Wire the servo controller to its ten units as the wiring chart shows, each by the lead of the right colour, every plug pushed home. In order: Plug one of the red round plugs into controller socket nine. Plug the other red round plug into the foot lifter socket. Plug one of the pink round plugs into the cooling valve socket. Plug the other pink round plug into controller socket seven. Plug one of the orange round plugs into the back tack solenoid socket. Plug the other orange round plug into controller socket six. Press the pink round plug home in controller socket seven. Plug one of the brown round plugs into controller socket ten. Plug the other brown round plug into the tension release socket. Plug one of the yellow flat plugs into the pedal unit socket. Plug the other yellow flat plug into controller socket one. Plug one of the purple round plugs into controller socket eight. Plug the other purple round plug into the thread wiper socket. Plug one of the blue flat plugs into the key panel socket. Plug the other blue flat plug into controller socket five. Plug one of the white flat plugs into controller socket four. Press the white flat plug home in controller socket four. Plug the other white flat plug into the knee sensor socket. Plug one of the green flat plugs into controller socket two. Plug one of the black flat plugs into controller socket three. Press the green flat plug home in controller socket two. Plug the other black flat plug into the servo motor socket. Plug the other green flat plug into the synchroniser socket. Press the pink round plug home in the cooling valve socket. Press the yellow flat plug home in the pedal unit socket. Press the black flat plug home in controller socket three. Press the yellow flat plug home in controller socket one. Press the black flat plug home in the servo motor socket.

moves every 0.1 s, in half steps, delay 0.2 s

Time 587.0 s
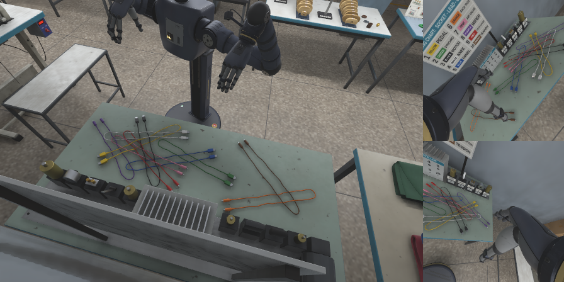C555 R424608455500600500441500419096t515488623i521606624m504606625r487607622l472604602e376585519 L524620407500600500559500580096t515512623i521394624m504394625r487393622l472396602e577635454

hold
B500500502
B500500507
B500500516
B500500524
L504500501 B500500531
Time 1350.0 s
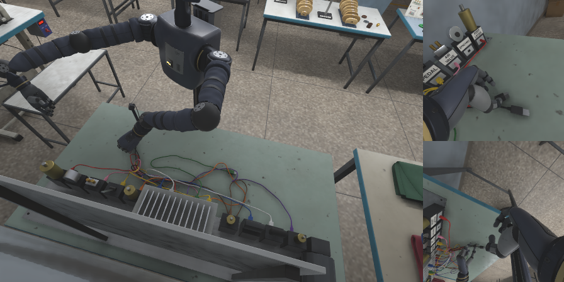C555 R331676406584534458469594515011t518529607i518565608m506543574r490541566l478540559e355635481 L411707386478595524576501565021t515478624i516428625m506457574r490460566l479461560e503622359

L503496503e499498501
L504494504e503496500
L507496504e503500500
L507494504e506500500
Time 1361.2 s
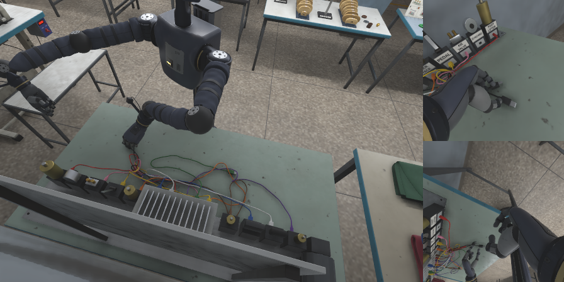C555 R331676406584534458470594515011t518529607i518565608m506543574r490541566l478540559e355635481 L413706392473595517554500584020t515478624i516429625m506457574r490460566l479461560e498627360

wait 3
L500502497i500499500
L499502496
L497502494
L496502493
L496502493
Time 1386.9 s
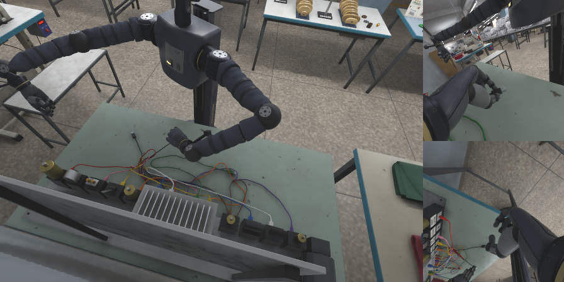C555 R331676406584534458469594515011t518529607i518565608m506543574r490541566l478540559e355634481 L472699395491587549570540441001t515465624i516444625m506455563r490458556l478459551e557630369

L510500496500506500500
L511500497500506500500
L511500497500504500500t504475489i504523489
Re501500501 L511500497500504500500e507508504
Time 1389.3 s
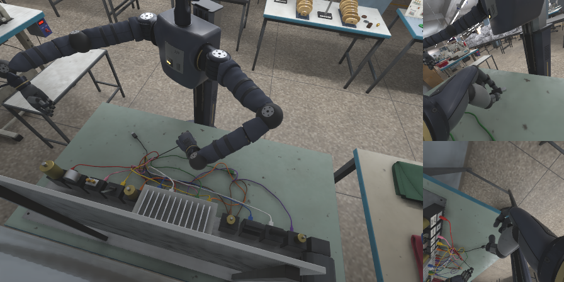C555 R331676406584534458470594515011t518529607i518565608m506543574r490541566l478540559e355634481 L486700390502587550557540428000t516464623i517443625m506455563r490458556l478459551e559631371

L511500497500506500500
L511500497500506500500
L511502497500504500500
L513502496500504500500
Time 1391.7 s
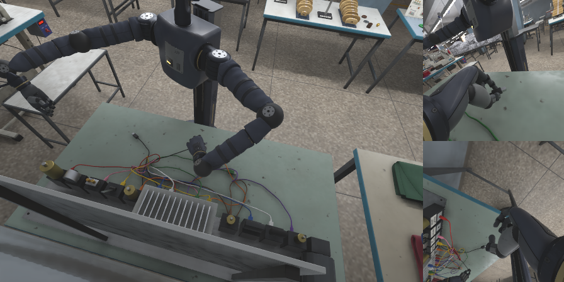C555 R331676406584534458470594515011t518529607i518565608m506543574r490541566l478540559e355634481 L500701385512587549540541418000t517465624i517443625m506455563r490458556l478459551e560631371

hold
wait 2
L499502501
L497506500
L496510499
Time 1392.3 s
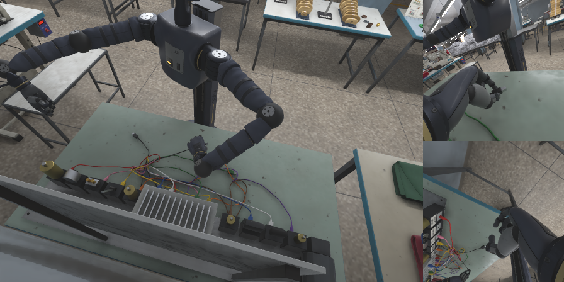C555 R331676406584534458470594515011t518529607i518565608m506543574r490541566l478540559e355634481 L501701385512587549540541418000t517465624i517443625m506455563r490458556l478459551e560631371

L496510496
L496510496
L494510497499502499500e494510497
L496508499
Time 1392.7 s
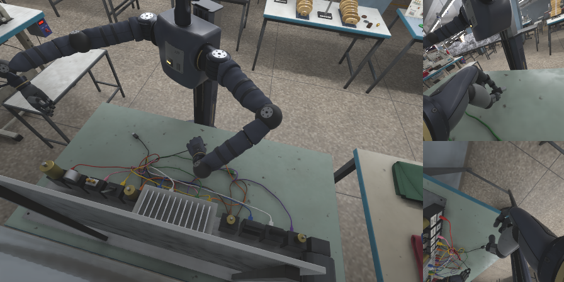C555 R331676406584534458470594515011t518529607i518565608m506543574r490541566l478540559e355634481 L500703384512586549540541418000t517465624i517443625m506455563r490458556l478459551e558631370

L496508499
L496508499
L496510499
L496510499
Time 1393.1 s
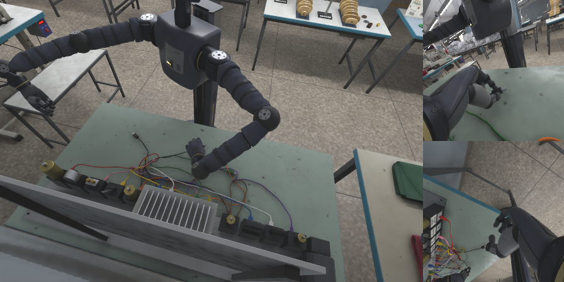C555 R331676406584534458469594515011t518529607i518565608m506543574r490541566l478540559e355634481 L499705383513587548540540417001t518465624i517443625m506455563r490458556l478459551e557633369

L496512499
L497512500
L499512499
L499510499
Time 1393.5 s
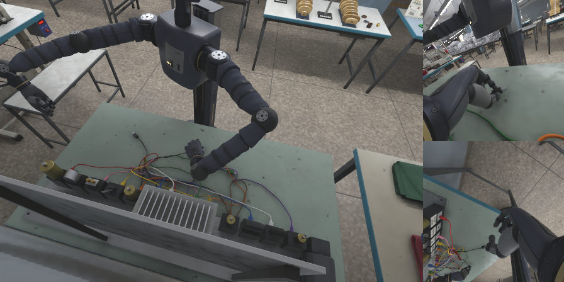C555 R331676406584534458469594515011t518529607i518565608m506543574r490541566l478540559e355634481 L498707383513587548540540417001t518465624i517443625m506455563r490458556l478459551e555634368

L499510499
L497510500
L499512501
L500500500
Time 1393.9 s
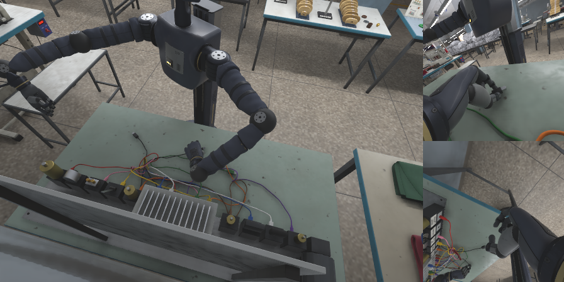C555 R331676406584534458469594515011t518529607i518565608m506543574r490541566l478540559e355634481 L497710383513587548540540417001t518465624i517443625m506455563r490458556l478459551e553635368

Lt502477490
hold
hold
hold
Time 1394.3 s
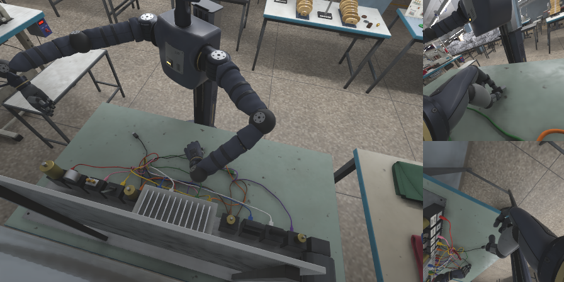C555 R331676406584534458469594515011t518529607i518565608m506543574r490541566l478540559e355635481 L497710383513587548540540417000t519464623i517442625m506455563r490458556l478459551e553635368

hold
L501500501t501486494i502518492l501500500
Lt499513500i502499500
Lt499513500i502498500
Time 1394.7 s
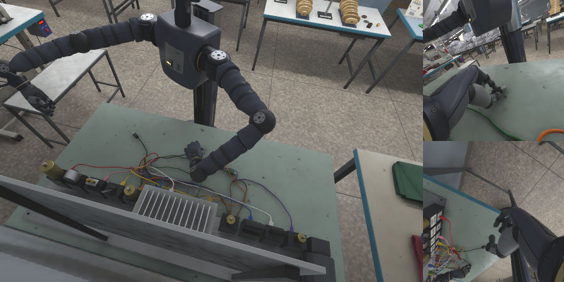C555 R331676406584534458470594515011t518529607i518565608m506543574r490541566l478540559e355634481 L497710383513587548540540417000t518464623i517442625m506455563r490458556l478459551e554635368

Lt499516500i502497500
Lt499520501i503498500
Lt499520501i502500500
Lt499518502i502501501
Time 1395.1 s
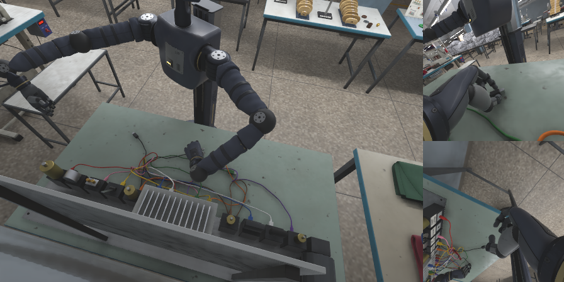C555 R331676406584534458470594515011t518529607i518565608m506543574r490541566l478540559e355634481 L497709383513587548540540417010t518473622i519440625m506455563r490458556l479459551e554634368

Lt498515503i500502500
Lt498512503
hold
hold
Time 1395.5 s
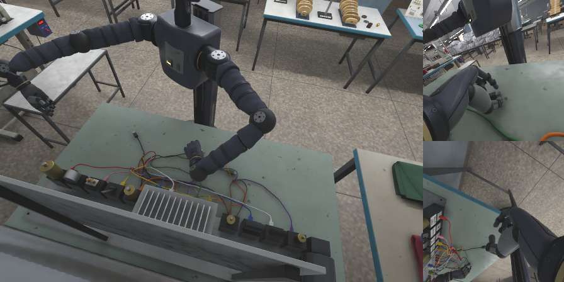C555 R331676407584534458470594515011t518529607i518565608m506543574r490541566l478540559e355634481 L497709383513587548540540417014t519477623i521442625m506455563r490458556l479459551e554634368

hold
L504506499499500499500t495503501i495486500m500501511r500502510l501502508
L503502500496500499500t494503501
L500498500493500499500t494504501m500501508l500501506
L497494500492500497500t495506501i498496500m500500502
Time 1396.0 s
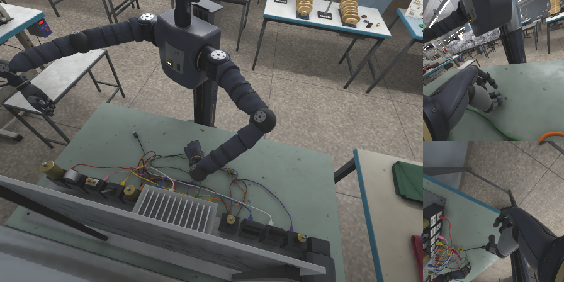C555 R331676406584534458470594515011t518529607i518565608m506543574r490541566l478540559e355635481 L497709383514587547540538417016t517475624i517432625m506457572r490460564l480461557e554634368

L494494500487502496500t496506501l500500501
L493496499483504494500l500500501
L493498496482506493500t500501500
L492500494483506491500t502498500
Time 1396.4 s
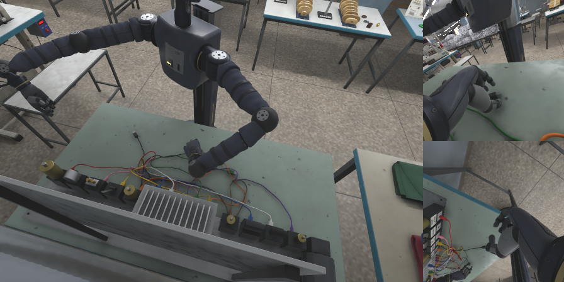C555 R331676406584534458470594515011t518529607i518565608m506543574r490541566l478540559e355635481 L497708383517591538540529413024t512481625i515428625m506457574r490460566l479461560e556633369

L490500496483508491500
L490500496484508493500t502498500
L493500496486506494500
L494500497487504496500
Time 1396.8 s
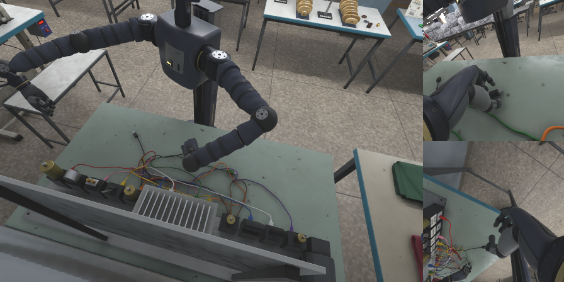C555 R331676406584534458469594515011t518529607i518565608m506543574r490541566l478540559e355634481 L495708381525593526536516408022t514479625i515428625m506457574r490460566l479461560e553631367

L497500497490502496500
L499500499494502497500
hold
hold
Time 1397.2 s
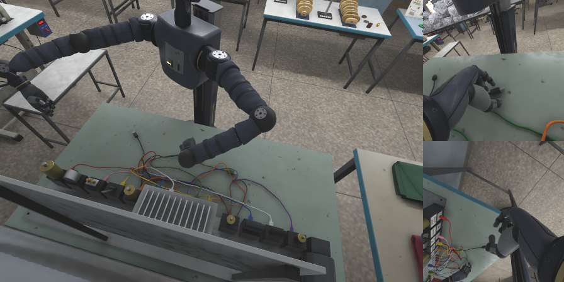C555 R331676406584534458469594515011t518529607i518565608m506543574r490541566l478540559e355634481 L494708380528594518535508407022t515479625i515428625m506457574r490460566l479461560e552630367

L500500500
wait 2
L501498499499502499500
L503498494
L504498493
L503500492
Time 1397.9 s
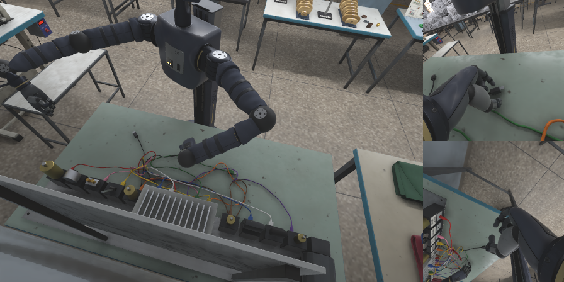C555 R331676406584534458469594515011t518529607i518565608m506543574r490541566l478540559e355634481 L495708380529594517534507406022t515479625i515428625m506457574r490460566l479461560e552630367

L501498493
L500498494
L501498493
L503498494
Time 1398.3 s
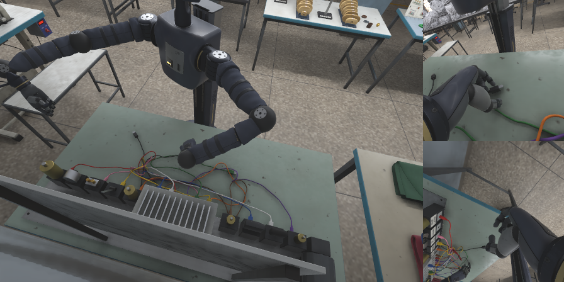C555 R331676406584534458469594515011t518529607i518565608m506543574r490541566l478540559e355634481 L495708378529594517534507406022t515479625i515428625m506457574r490460566l479461560e552630367

L503498494
L501498493
L501498493
L503498494
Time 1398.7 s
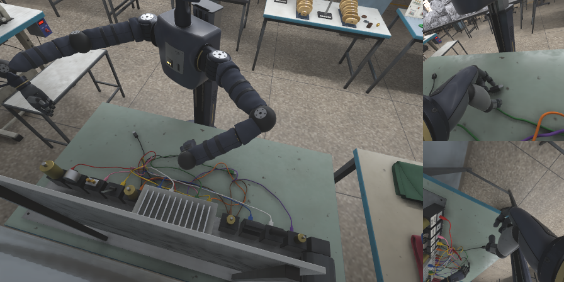C555 R331676406584534458469594515011t518529607i518565608m506543574r490541566l478540559e355634481 L495707377529594517534507406022t515479625i515428625m506457574r490460566l479461560e552630367

L503498494
L503500492
L503500492
L501500493
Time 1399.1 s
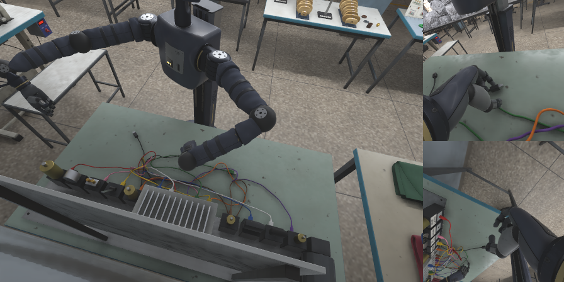C555 R331676406584534458469594515011t518529607i518565608m506543574r490541566l478540559e355634481 L496707375529594517534507406022t515479625i515428625m506457574r490460566l479461560e552630367

L501500493
L501502493
L501502493
L501500493
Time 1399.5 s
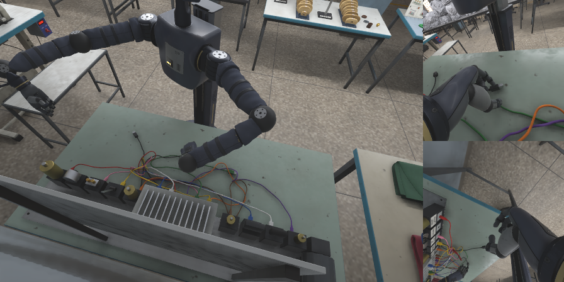C555 R331676406584534458469594515011t518529607i518565608m506543574r490541566l478540559e355634481 L496707374529594517534507406022t515479625i515428625m506457574r490460566l479461560e552630367

hold
hold
Li499501500
Li499502500
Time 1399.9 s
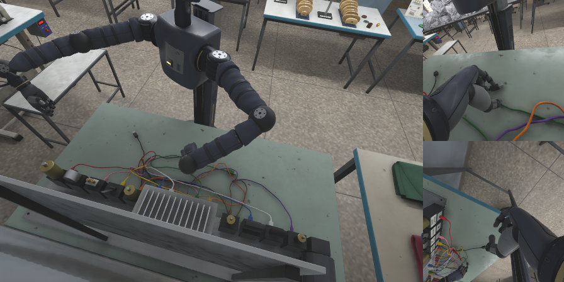C555 R331676406584534458469594515011t518529607i518565608m506543574r490541566l478540559e355634481 L497707373529594517534507406022t515479625i515427625m506457574r490460566l479461560e552630367

hold
L500498500i500502500
L500494500
L500490503
L499490504i500499500
L500494503i500499500
hold
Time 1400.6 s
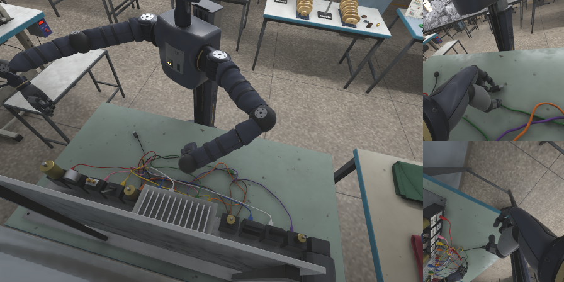C555 R331676406584534458469594515011t518529607i518565608m506543574r490541566l478540559e355634481 L496706373529594517534507406021t515479625i515428625m506457574r490460566l479461560e552630367

hold
hold
L499500501497500500500t500494500i500505500
L499500504496500499500
L497498506492502497500t500494500i500505500
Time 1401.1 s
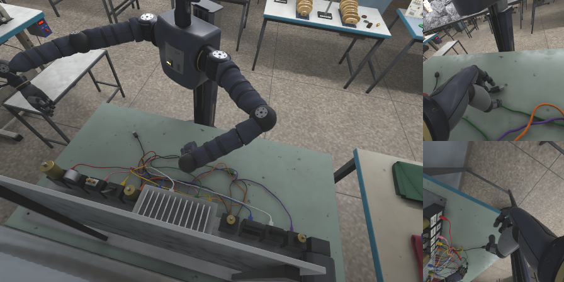C555 R331676406584534458469594515011t518529607i518565608m506543574r490541566l478540559e355634481 L496705373529594517534506406020t515477625i515429625m506457574r490460566l479461560e553630367

L496500507489502497500t500495500i500506500
L494500508484502496500t500496499i500504499
L496498510480504494500t501487497i502512497m500500498r500500498l500500498
L494498511480504494500t500496499i500504499m500499500r500500499l500500499
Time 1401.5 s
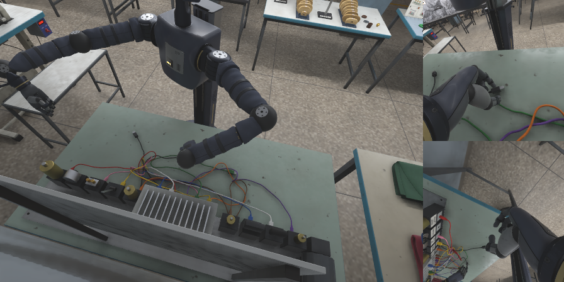C555 R331676406584534458469594515011t518529607i518565608m506543574r490541566l478540559e355634481 L496705374531595509533498405009t515470625i515436625m506457574r490460566l479461560e553629367

L493500513480502494500t501491497i501509497m500500498r500500498l500500498e496488499
L494502514480502494500t499506502i499495502m500500502r500500501l500500501e492488497
L494502514480502494500t499507502
L494504514480502494500
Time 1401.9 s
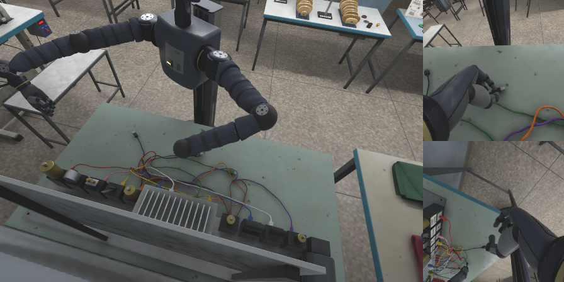C555 R331676406584534458469594515011t518529607i518565608m506543574r490541566l478540559e355635481 L495705376536593493530482406000t516462623i516443623m506457573r490460565l479461558e552627367

L494504514480500494500
L497506514483500494500
L497506511484500496500
L496504510487500496500
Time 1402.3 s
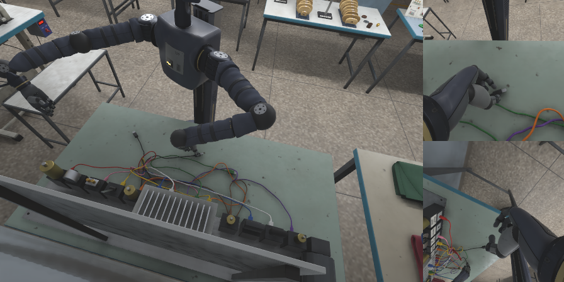C555 R331676406584534458469594515011t518529607i518565608m506543574r490541566l478540559e355635481 L494706379540590480528468410008t515470625i515437626m506457575r490460566l479461560e550626366

L497502508490500496500
L499502507493500499500
L500502503
hold
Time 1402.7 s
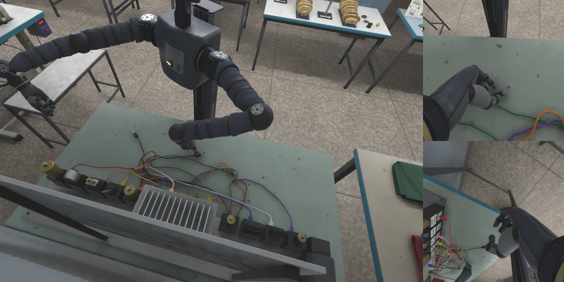C555 R331676406584534458470594515011t518529607i518565608m506543574r490541566l478540559e355635481 L493707380542587473527460413008t515470625i515437626m506457575r490460566l479461560e548625365

L500500500500500500500
hold
hold
L500500500501504499500
L500502500503506500500
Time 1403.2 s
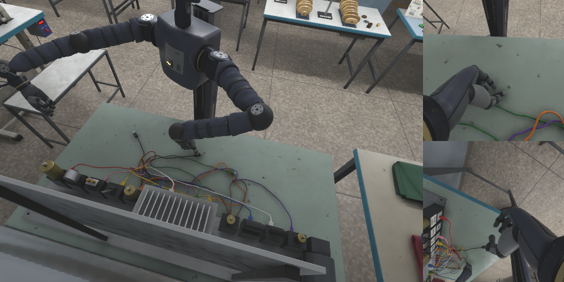C555 R331676406584534458470594515011t518529607i518565608m506543574r490541566l478540559e355635481 L493707380542587473527459413008t515470625i515437626m506457575r490460566l479461560e548625365

L499504501504508501500
L500504503504506501500
L500504500503504500500
L501504499
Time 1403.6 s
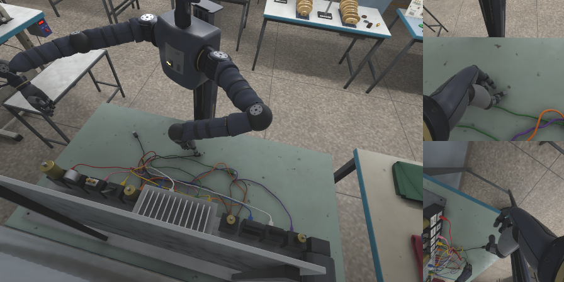C555 R331676406584534458469594515011t518529607i518565608m506543574r490541566l478540559e355635481 L493708380541587473523462410008t515470625i515437626m506457575r490460566l479461560e547626365

L500504500
L500506500
L500506500
L500500500
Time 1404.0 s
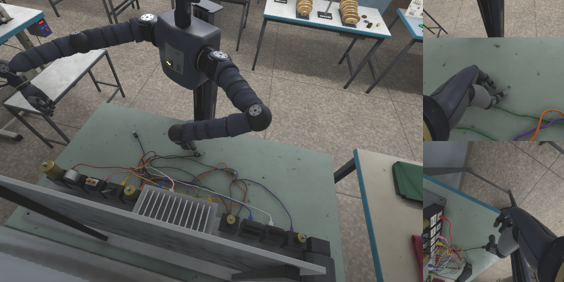C555 R331676406584534458469594515011t518529607i518565608m506543574r490541566l478540559e355635481 L493709380541587473522462410008t515470625i515437626m506457575r490460566l479461560e547626364

hold
Lt500499500
Lt500499499
Lt500499499
hold
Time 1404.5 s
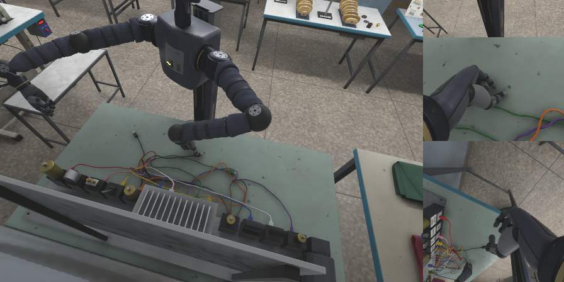C555 R331676406584534458470594515011t518529607i518565608m506543574r490541566l478540559e355635481 L493709380541587473522462410008t515470624i515437626m506457575r490460566l479461560e547626364

hold
L503500500t500498500
hold
L501502499
L500502497t500499500
L500500494
L501500493
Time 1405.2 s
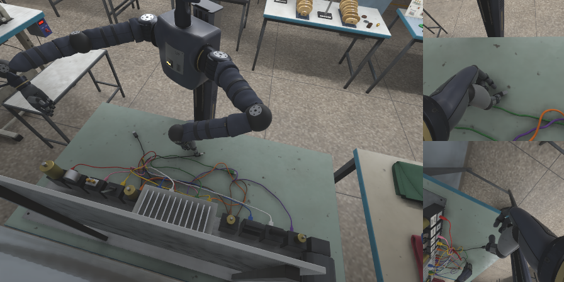C555 R331676406584534458469594515011t518529607i518565608m506543574r490541566l478540559e355635481 L493709380541587473523462410007t515469624i515437626m506457575r490460566l479461560e547626364

L503500494t499500500
L501500496501500501500
L500502494503500500500
L501502496503500500500
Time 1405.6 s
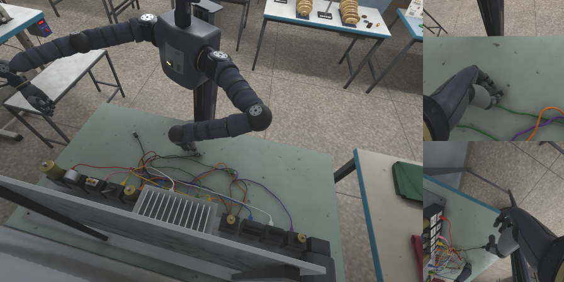C555 R331676406584534458469594515011t518529607i518565608m506543574r490541566l478540559e355635481 L493709379540587473523462410007t515469624i515437626m506457575r490460566l479461560e547626365

L501502496504500501500
L501502493504500501500t499500501
L501502493504500501500
L503502494507500501500t499500500
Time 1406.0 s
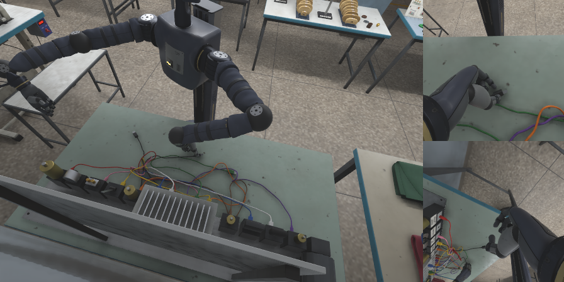C555 R331676406584534458470594515011t518529607i518565608m506543574r490541566l478540559e355635481 L493709378540588476523465409008t515469624i515437626m506457575r490460566l479461560e548626365

L503500494508500503500
L503500494508500503500t500498499
L501502496510500501500t500498499
L500502494510500501500
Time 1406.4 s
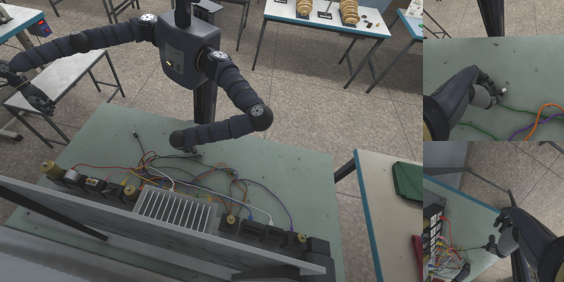C555 R331676406584534458470594515011t518529607i518565608m506543574r490541566l478540559e355635481 L494709377538590480523470408008t514470625i515437626m506457575r490460566l479461560e549627365

L500500494511500503500t500501500
L501500493510500501500
hold
L500500500501500501500
